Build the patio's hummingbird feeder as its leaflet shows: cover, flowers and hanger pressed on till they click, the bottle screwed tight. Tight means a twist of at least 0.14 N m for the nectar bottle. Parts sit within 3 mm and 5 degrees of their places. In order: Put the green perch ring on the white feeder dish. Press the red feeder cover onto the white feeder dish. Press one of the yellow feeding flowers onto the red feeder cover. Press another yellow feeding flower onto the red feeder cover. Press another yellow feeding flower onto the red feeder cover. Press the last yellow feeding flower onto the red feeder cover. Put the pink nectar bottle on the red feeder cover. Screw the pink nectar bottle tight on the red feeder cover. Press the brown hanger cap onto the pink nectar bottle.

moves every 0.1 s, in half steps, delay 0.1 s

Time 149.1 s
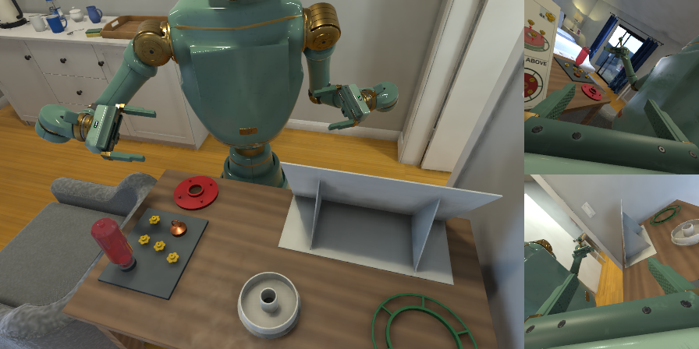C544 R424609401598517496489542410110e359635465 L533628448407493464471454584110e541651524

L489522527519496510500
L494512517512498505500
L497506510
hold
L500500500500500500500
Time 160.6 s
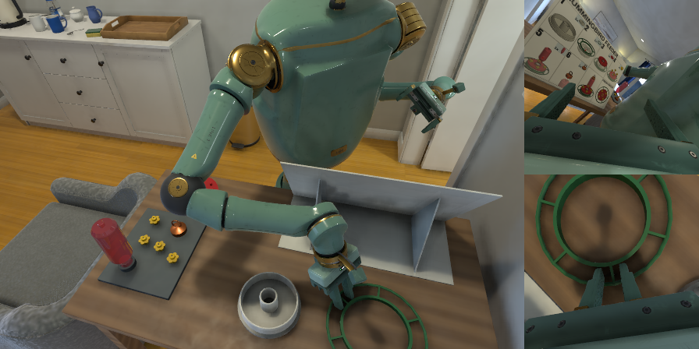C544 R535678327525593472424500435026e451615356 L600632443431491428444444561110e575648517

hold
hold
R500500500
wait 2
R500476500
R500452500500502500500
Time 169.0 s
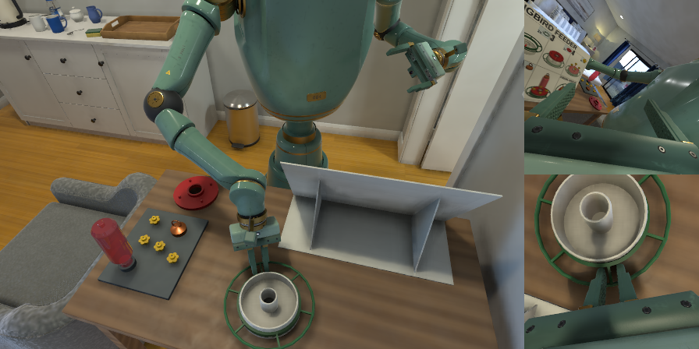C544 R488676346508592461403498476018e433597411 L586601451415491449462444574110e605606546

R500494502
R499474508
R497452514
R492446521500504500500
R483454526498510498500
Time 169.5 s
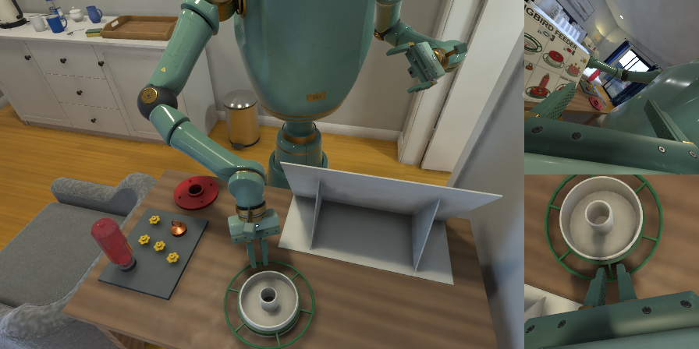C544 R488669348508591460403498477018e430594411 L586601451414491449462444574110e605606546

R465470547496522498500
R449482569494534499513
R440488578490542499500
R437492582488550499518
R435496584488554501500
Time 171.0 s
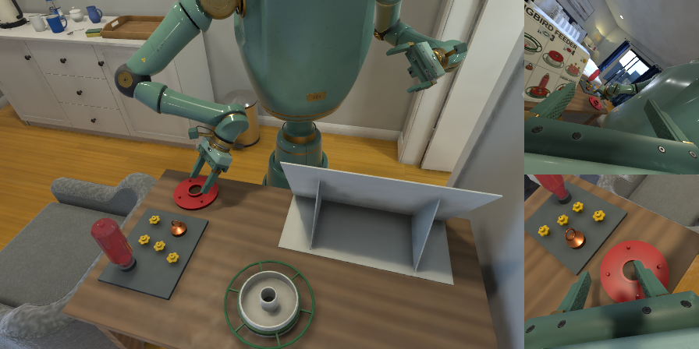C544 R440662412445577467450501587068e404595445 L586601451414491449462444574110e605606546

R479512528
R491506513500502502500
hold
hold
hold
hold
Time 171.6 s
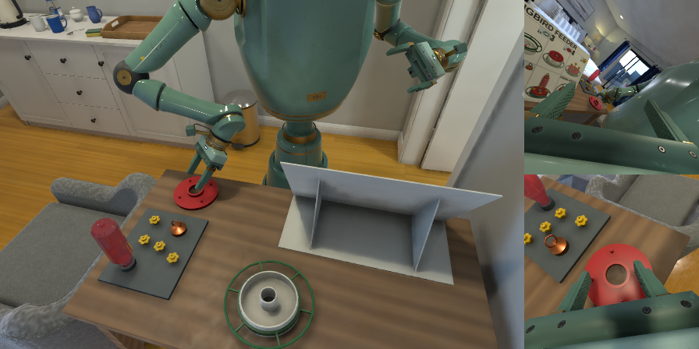C544 R437664416443576469452500588068e403594447 L586601451414491449462444574110e605606546

hold
R500502500
hold
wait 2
R494514499
R488530499
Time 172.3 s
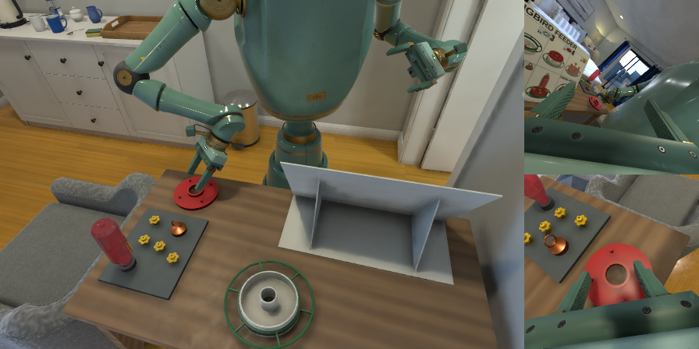C544 R437666416443576469452500588068e404594447 L586601451415491449462444574110e605606546

R488534499
R492532499
R496528500
R500522500
hold
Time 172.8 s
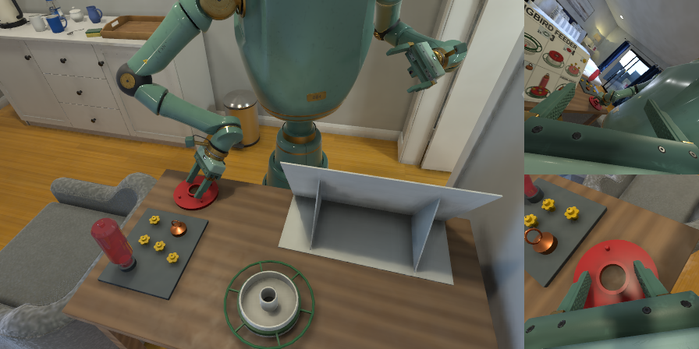C544 R435674416443576469452500588068e405596447 L586601451415491449462444574110e605606546

R500502500
hold
R500502500500500500472
hold
hold
hold
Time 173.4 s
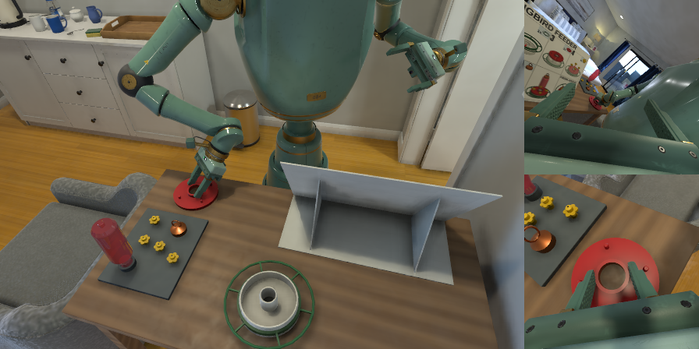C544 R435674416442576469452499588049e405597447 L586601451415491449462444574110e605606546

hold
hold
R500474500498498498500
R500444500498496498500
R500422498500488500500e473452489
R505412490500480500500
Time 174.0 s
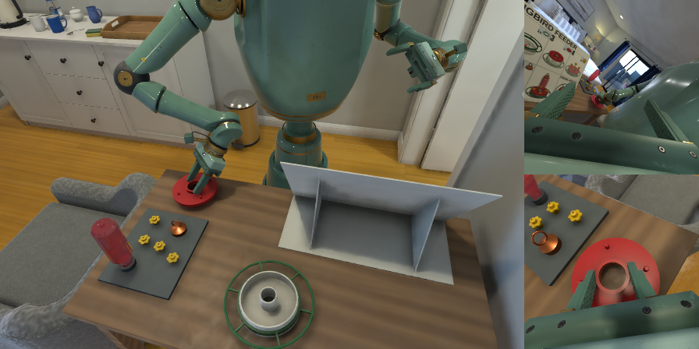C544 R435666416444576467450500587049e401590446 L586601451414491449462444574110e605606546

R517420470500474502500
R529440449500472502500
R539458432500470502500
R546474426500466500500
R548486424500464500500
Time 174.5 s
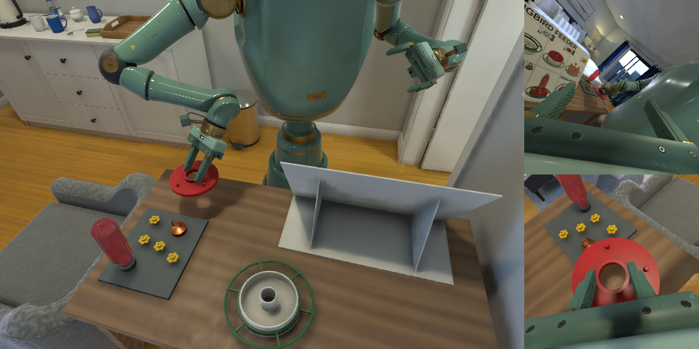C544 R442649403454576454429499570049e400585440 L586601451415491449462444574110e605606546

R546492428500464500500
R543496430498464500500
R543498432498464498500
R545498434500464498500
R543498436500464500500
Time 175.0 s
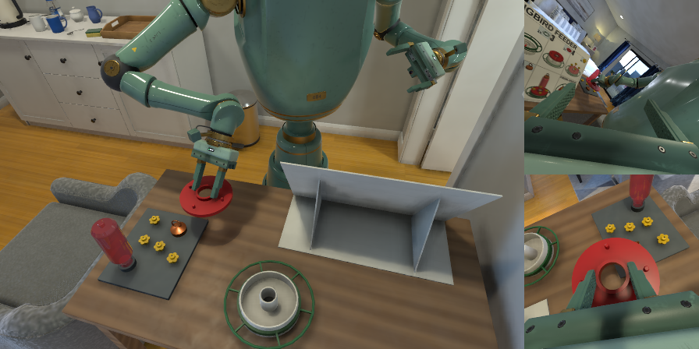C544 R455648383472576442410499543049e404585434 L586601451415491449462444574110e605605546

R543498436498464500500
R543498438500464498500
R543498438500464498500
R543498436500464500500
R545498434500464500500
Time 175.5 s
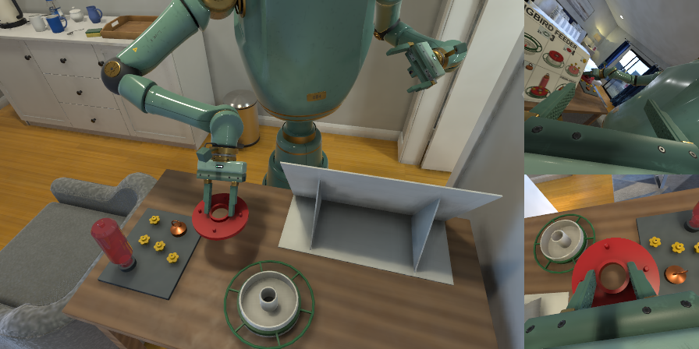C544 R465648368491576436401500514049e406585429 L586601451415491449462444574110e605605546

R545498434500464500500
R545500434498464498500
R547500432500466498500
R550500427500466500500
R552504423500466500500
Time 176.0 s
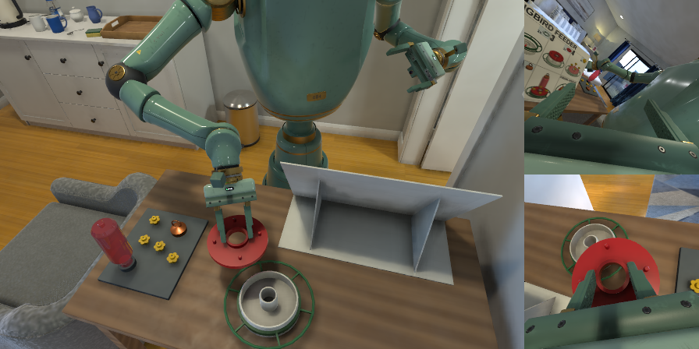C544 R478648349513576437402500480049e412585420 L586601451415491449462444574110e605605546

R552510423500468500500
R548518428500472500500
R538524442498480498500
R526526458498488498500
R515524473500494500500
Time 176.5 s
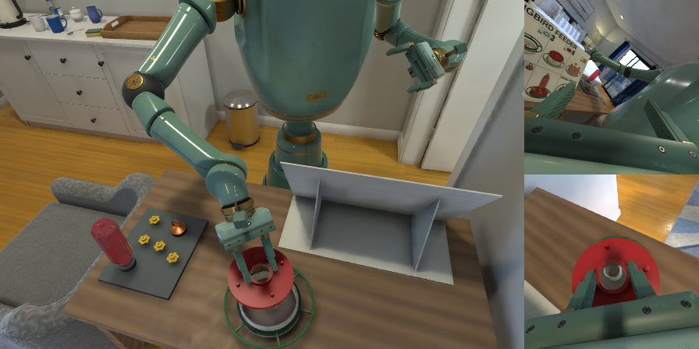C544 R491653329530576443411500454049e426586408 L586601451415491449462444573110e605605546

R510520485
hold
R500504500
hold
R500500502
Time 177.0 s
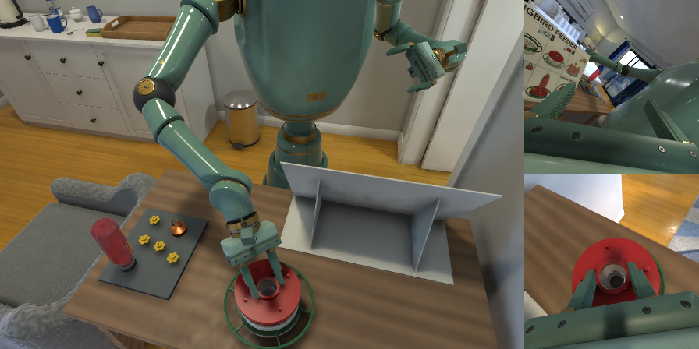C544 R494657325531576443413500452049e432588406 L586601451415491449462444574110e605605546

R500502502
R500516502498502500500
R500530502498504500500
R500530502
R502526502
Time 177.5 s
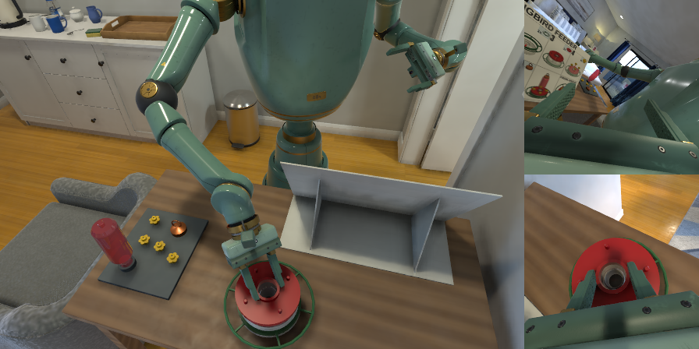C544 R494661325530576442412500453049e434591406 L586601451415491449462444574110e605605546

R500522502
R498520500
R500522500
R500522500
R498514502
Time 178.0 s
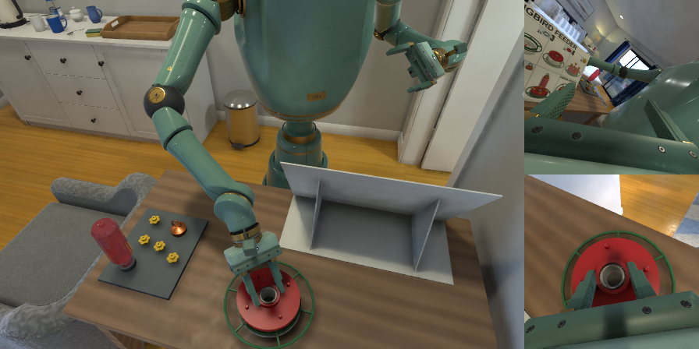C544 R494667325531575442412500453050e436593407 L586601451414491449462444574110e605605546

hold
hold
R498502500
R498492500
R500490500
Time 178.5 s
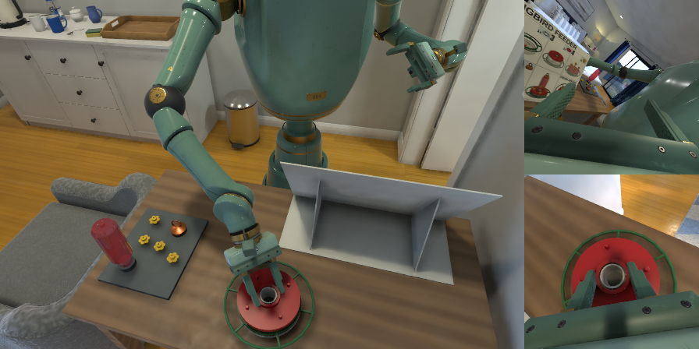C544 R494667325531575442412501453049e436593407 L586601451415491449462444574110e605606546

hold
hold
hold
hold
R498500500
R498504502500500500515
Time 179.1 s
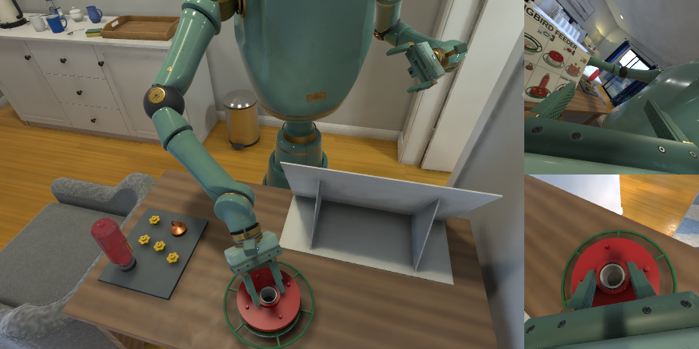C544 R494667325530576442412500453049e436592406 L586601451414491449462444574110e605605546

hold
R500502502
hold
R500498500
R500480502
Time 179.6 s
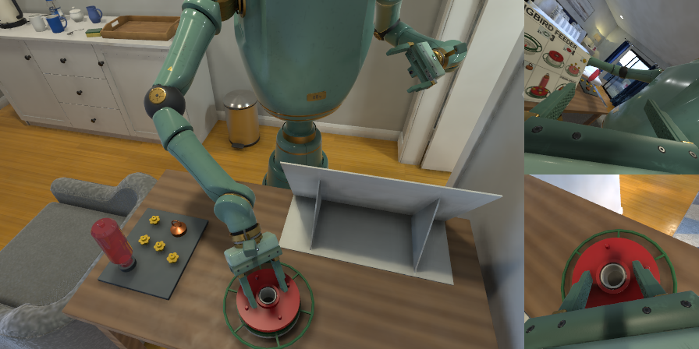C544 R494667325530576442412500453064e436593406 L586601451415491449462444574110e605605546

R500464502500500500483
R500456500
R500456500500500500481
R500466500
R500478500
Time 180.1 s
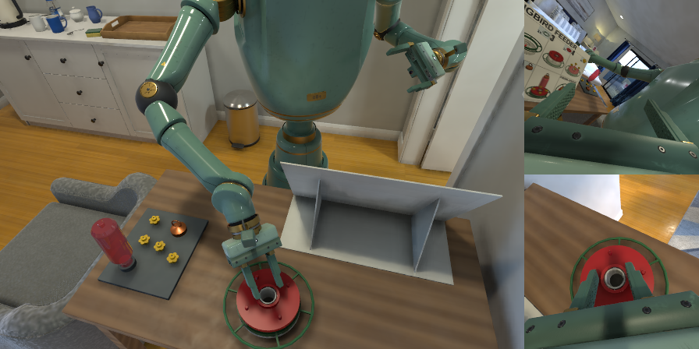C544 R494658325530576442412500453044e432589406 L586601451414491449462444574110e605605546

R500488500
R500496500
hold
hold
Re502510504
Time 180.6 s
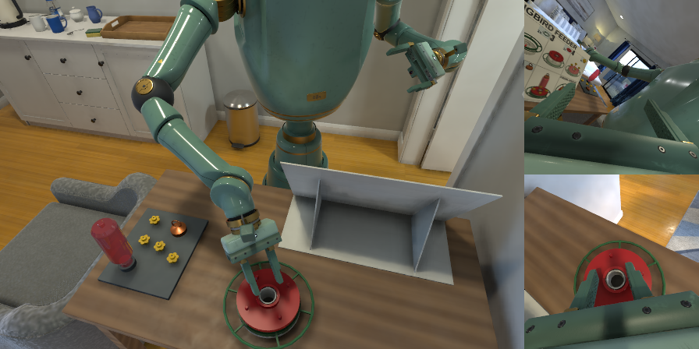C544 R494655325530576442412500453044e431587406 L586601451414491449462444574110e605605546

R502500500e503526514
Re506536521
Re510540523
R498500502e511540525
Re515542526
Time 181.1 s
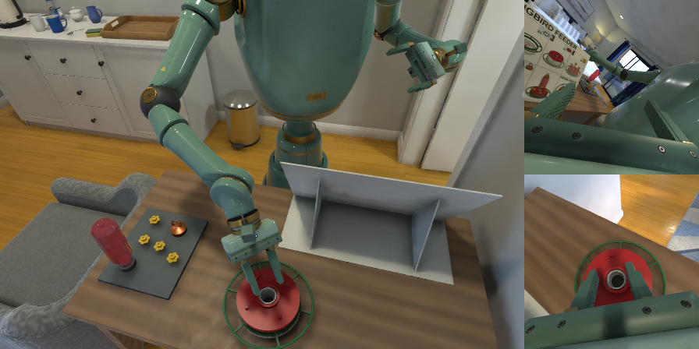C544 R494655325531576443412500453044e433596411 L586601451415491449462444574110e605606546

R500500500e519542526
Re524540525
R502500500e528540525
R500502502e526532521
Re515516512
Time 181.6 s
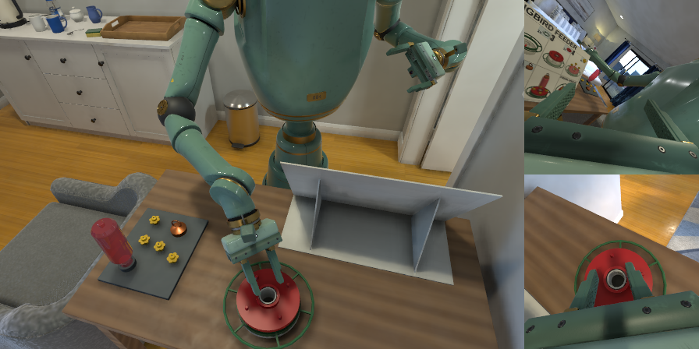C544 R494655325531576442412500453044e438605417 L586601451414491449462444574110e605606546

hold
R500500500500502500500
hold
R500498500
R493490505500502500500
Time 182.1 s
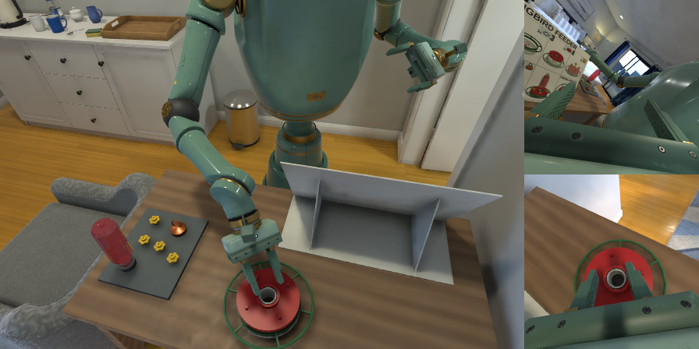C544 R494656325530576442411500454044e440607418 L586601451414491449462444574110e605605546

R480480514498506500500
R461478532498514500500
R438488552498520498500
R421494562496526498500
R415498564496532498500e444510577
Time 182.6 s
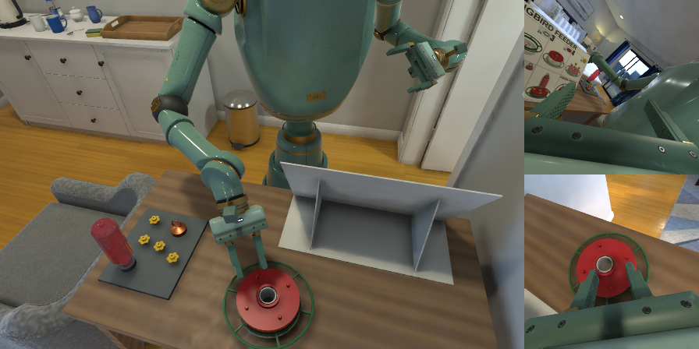C544 R481651336522574437405500468044e427608429 L586601451414491449462444574110e605605546

R417500562496534500500e456512576
R421500562496534500500e462508575
R423500561496536500500e470506573
R424500559494536499500e479506570
R424500559494536501500e485506571
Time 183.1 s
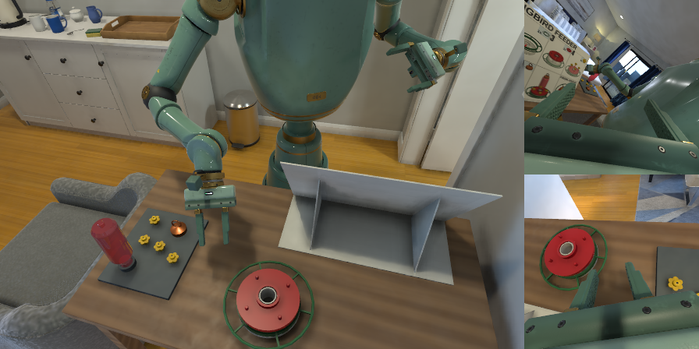C544 R461651351502572430400500497044e418610446 L586601451414491449462444574110e605606546

R424500559496536502500e491504569
R424502559496536502500e497504570
R421502562496538502500
R419502566496538502500
R417504568496536504500
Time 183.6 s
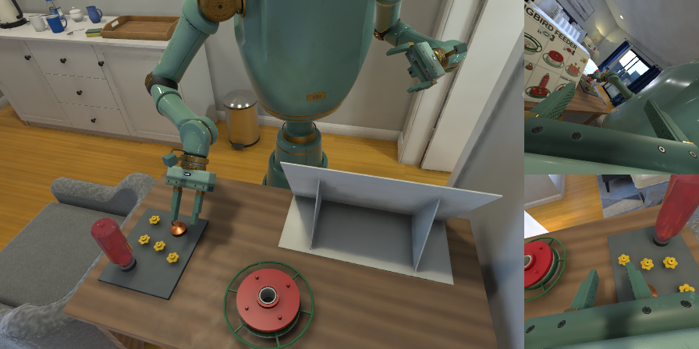C544 R440651368478568431405500531044e415610466 L586601451414491449462444574110e605606546

R414512570496534504500
R416520570498532502500
R425530563498528502500e512494562
R443540548498520504500e515500546
R460542534500512502500e511500527
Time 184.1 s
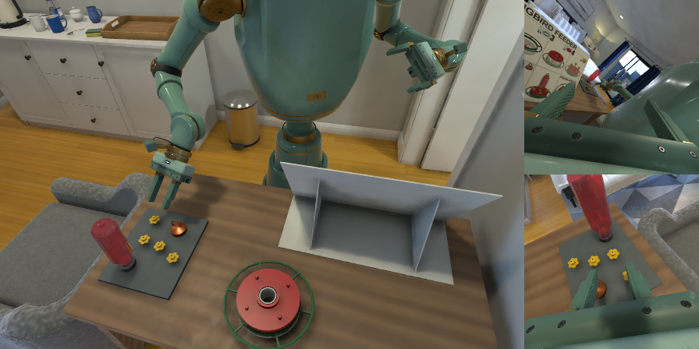C544 R417657386457565438418500557044e416607487 L586601451414491449462444574110e605606546

R478534520
R491520509
R498508504
hold
hold
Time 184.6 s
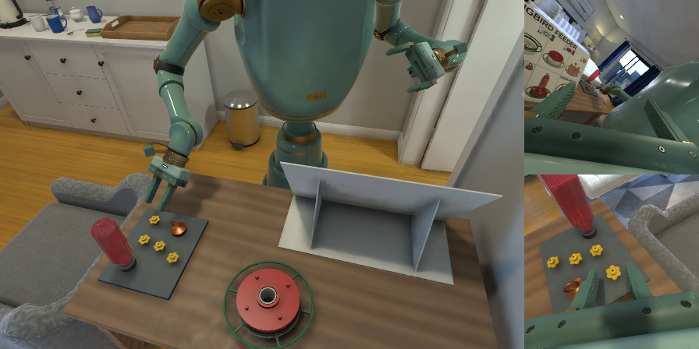C544 R414662389455565439419500559044e417607489 L586601451414491449462444574110e605606546

R493516489
R486530476
R486534476
R491534487
R496532496
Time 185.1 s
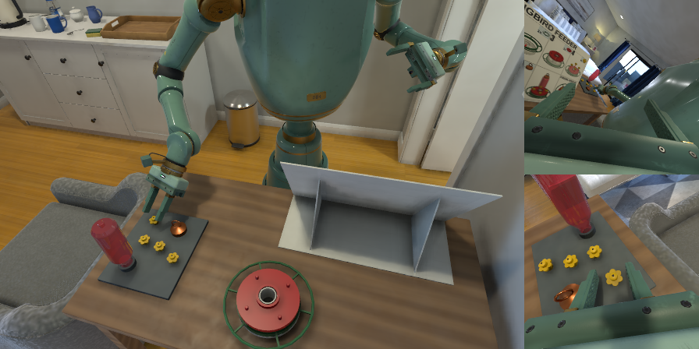C544 R411668385455565439419500559044e417609485 L586601451415491449462444574110e605606546

R500526500
R502516500
R500504500
hold
R500498500500500500477
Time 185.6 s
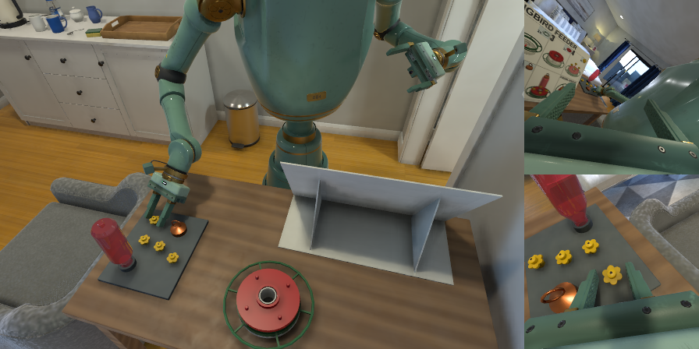C544 R411673385455565439419500559044e418611483 L586601451414491449462444574110e605606546

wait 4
R500500500500500500492
hold
hold
R500472500
R500442500
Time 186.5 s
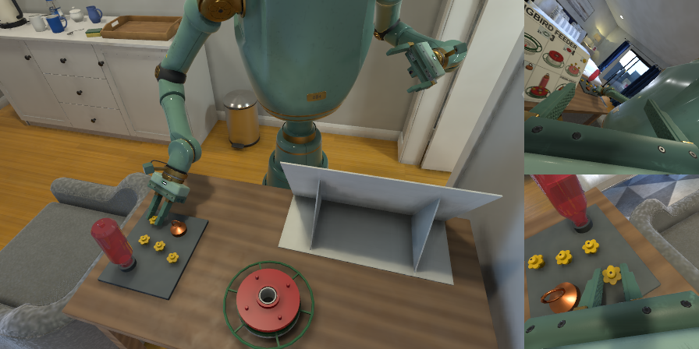C544 R411671385455565439419500559027e418610483 L586601451414491449462444574110e605606546

R502426498500494500500
R509420493500490500500
R529432477500488502500
R548448461500486502500
R568464447500482500500
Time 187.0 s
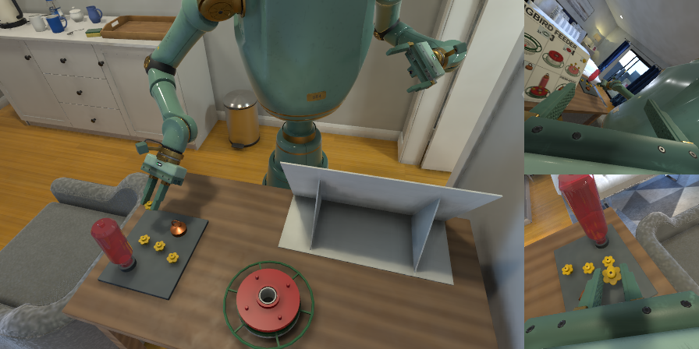C544 R416653381460565436415500553027e412604483 L586601451414491449462444574110e605606546

R579478438500478500500
R583490436500476500500e514524437
R585496434500474498500e519522436
R585500434500472498500e519518436
R585500436500472500500
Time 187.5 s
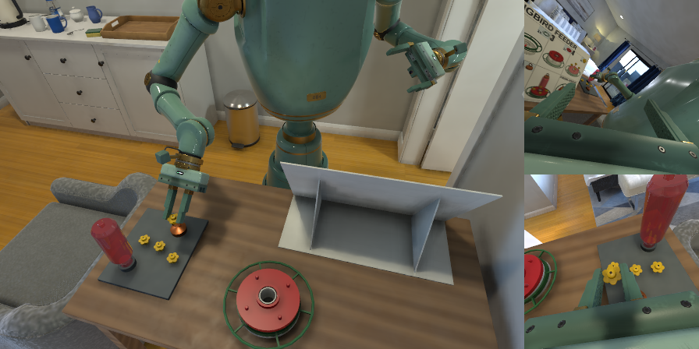C544 R440649362476565428405499530027e416611463 L586601451415491449462444574110e605606546

R587500437500472500500
R587500439500472498500
R587500437500472498500
R587500437500472498500
R587498439500474498500
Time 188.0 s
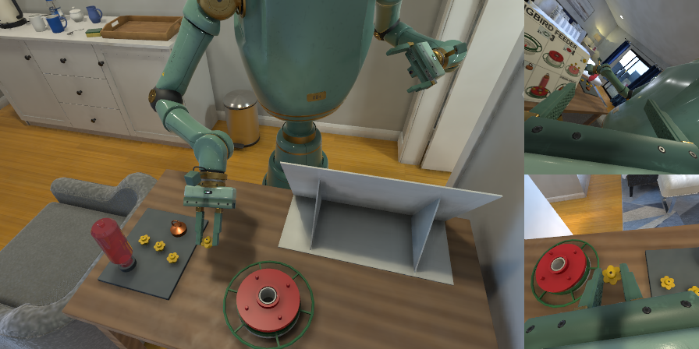C544 R464649345496566425400499505027e424613444 L586601451415491449462444574110e605606546

R585500438500474498500e545502438
R585502438498476498500
R585504440498478500500
R582512442500480500500
R580518444500482498500
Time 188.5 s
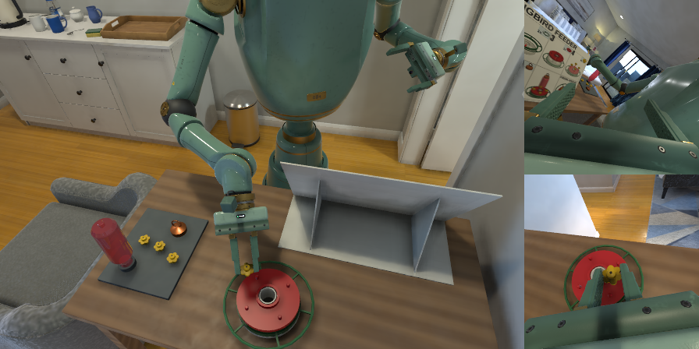C544 R487651327512565425401499484027e438613427 L586601451415491449462444574110e605606546

R565526452500486498500
R546530466500492500500
R530526481500496500500
R517520492
R506512497
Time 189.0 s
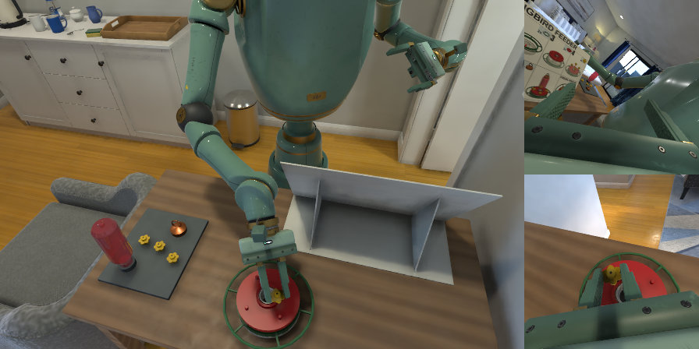C544 R499657319518565426403500476027e448611419 L586601451415491449462444574110e605606546

hold
hold
hold
R499512486
R499522470
R501522474
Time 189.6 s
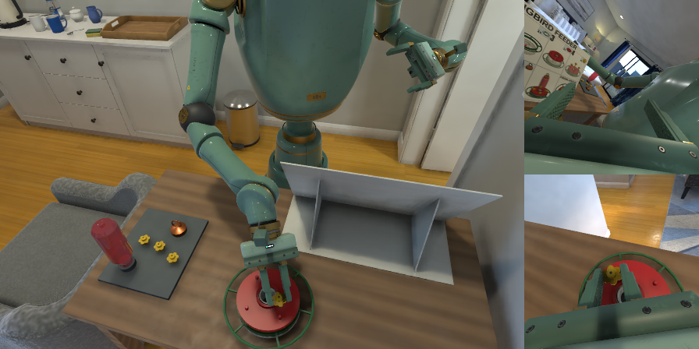C544 R499660316518565426403500477027e452610416 L586601451415491449462444574110e605606546

R500522484
R501520494
R500520500
R500520500
R500518500
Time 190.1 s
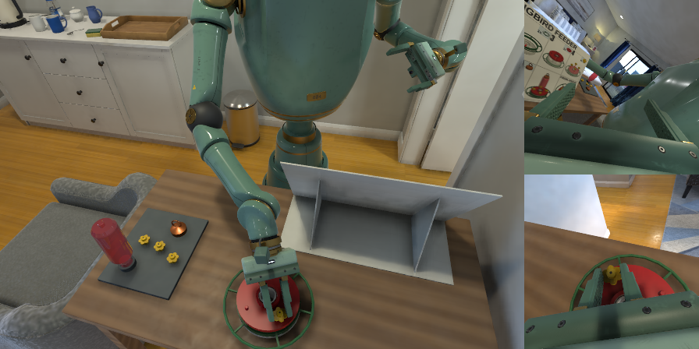C544 R499666313518565426403500477027e456609414 L586601451415491449462444574110e605605546

R500516502
hold
hold
R498504502
R498494502
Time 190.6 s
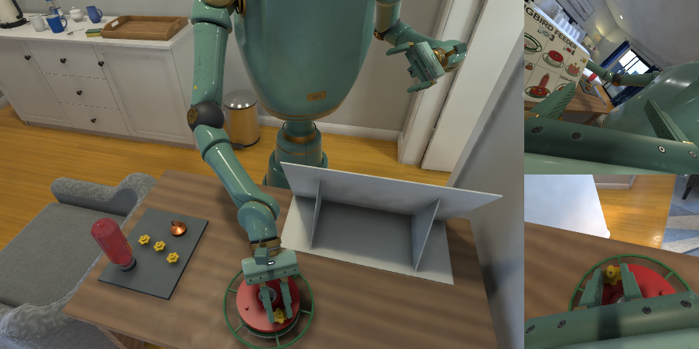C544 R499666313518564425403500477027e456609414 L586601451415491449462444574110e605606546

R500492502
hold
hold
R500494500
hold
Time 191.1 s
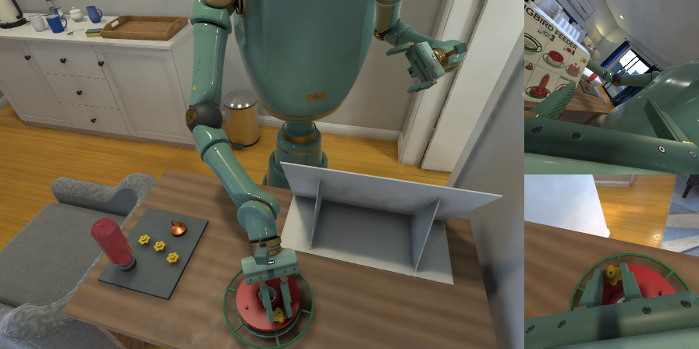C544 R499665313518565426403500477027e455609414 L586601451414491449462444574110e605606546

hold
R500500500
R500504502500500500515
R500504502500500500513
hold
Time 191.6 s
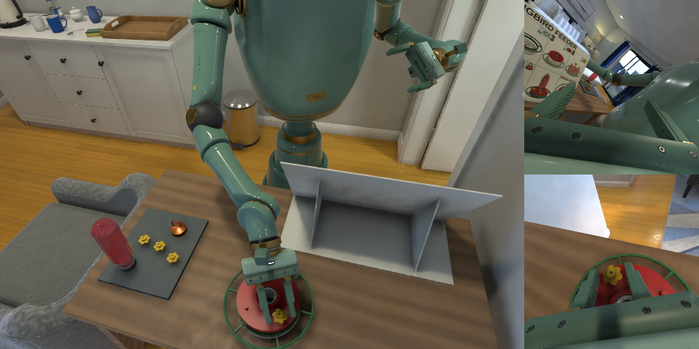C544 R499666313518565426403500477041e456609414 L586601451415491449462444574110e605606546

hold
R500496502
R499478506e491506509
R495458510
R482456516500502500500
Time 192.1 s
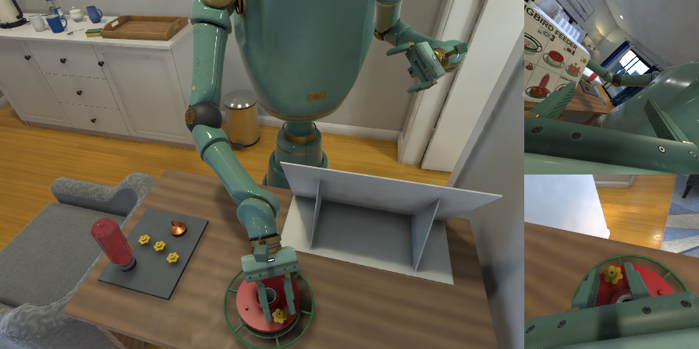C544 R499661314518565426403500477040e453610415 L586601451415491449462444574110e605605546

R468464523500506500500
R440478538500514500500
R416490552500520500500
R406498559500524500500
R401502560500528500505e451520569
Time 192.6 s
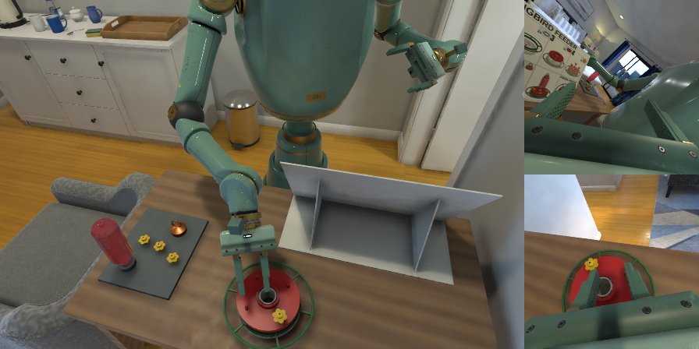C544 R481655326507565425400500491040e438613427 L586601451414491449462444574110e605605546

R402504558498532502500
R399504560498534502500
R401504560500534500500
R401504560500534500500
R401504562500536500500
